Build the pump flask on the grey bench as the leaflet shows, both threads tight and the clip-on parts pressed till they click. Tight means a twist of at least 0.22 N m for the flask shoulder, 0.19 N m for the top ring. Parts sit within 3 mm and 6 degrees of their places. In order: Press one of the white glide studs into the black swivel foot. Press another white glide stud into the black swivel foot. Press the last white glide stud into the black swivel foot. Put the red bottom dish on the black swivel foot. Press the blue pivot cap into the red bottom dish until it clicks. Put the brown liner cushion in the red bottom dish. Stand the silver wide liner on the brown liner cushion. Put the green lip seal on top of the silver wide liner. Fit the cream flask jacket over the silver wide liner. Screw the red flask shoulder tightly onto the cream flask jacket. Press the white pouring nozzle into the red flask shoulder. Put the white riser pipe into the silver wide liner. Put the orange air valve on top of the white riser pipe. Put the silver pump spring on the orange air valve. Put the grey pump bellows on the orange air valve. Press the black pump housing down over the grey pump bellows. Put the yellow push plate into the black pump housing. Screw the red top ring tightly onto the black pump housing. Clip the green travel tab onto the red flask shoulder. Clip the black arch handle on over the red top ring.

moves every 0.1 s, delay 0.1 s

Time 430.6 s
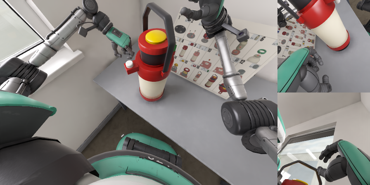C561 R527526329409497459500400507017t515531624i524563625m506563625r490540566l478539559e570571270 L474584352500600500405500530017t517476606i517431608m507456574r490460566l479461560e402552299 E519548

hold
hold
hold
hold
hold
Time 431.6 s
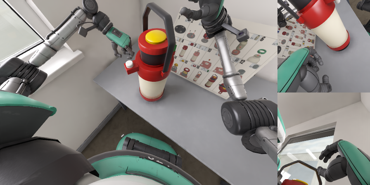C561 R527526329409497459500400507017t515531624i524563625m506563625r490540566l478539559e570571270 L474584352500600500405500530017t517476606i517431608m507456574r490460566l479461560e402552299 E519548

done
